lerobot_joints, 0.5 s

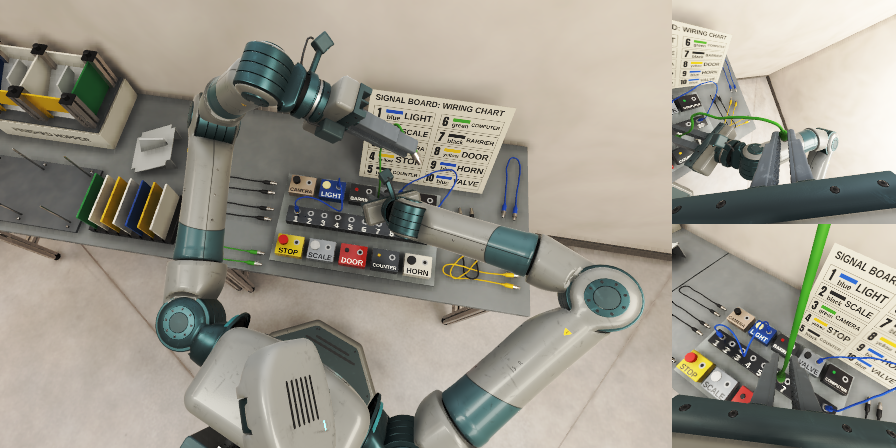R joints 115 22 -104 122 -104 54 -117, 560 62 251, 40 41 -82, 72 -70 0, 18. L joints 100 28 -35 109 -80 85 -80, 509 16 606, 30 -81 -51, 0 -53 85, 13. Torso joints 713. Base. Camera 150 -53 1157, 30 17 -94, 49 -87 0
{"right_j1.pos": 115.1, "right_j2.pos": 22.4, "right_j3.pos": -104.5, "right_j4.pos": 121.8, "right_j5.pos": -104.4, "right_j6.pos": 54.2, "right_j7.pos": -117.4, "right_grip.pos": 14, "left_j1.pos": 99.6, "left_j2.pos": 28.4, "left_j3.pos": -35.1, "left_j4.pos": 108.5, "left_j5.pos": -79.7, "left_j6.pos": 85.4, "left_j7.pos": -79.9, "left_grip.pos": 10, "t1.pos": 713.4, "forward.pos": 0.0, "left.pos": 0.0, "turn_left.pos": 0.0}

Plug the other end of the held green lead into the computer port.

{"right_j1.pos": 115.0, "right_j2.pos": 22.4, "right_j3.pos": -104.5, "right_j4.pos": 121.6, "right_j5.pos": -104.4, "right_j6.pos": 54.2, "right_j7.pos": -117.6, "right_grip.pos": 0, "left_j1.pos": 99.3, "left_j2.pos": 28.6, "left_j3.pos": -35.3, "left_j4.pos": 109.0, "left_j5.pos": -79.8, "left_j6.pos": 85.5, "left_j7.pos": -80.5, "left_grip.pos": 0, "t1.pos": 713.4, "forward.pos": 0.1, "left.pos": 0.0, "turn_left.pos": 0.0}
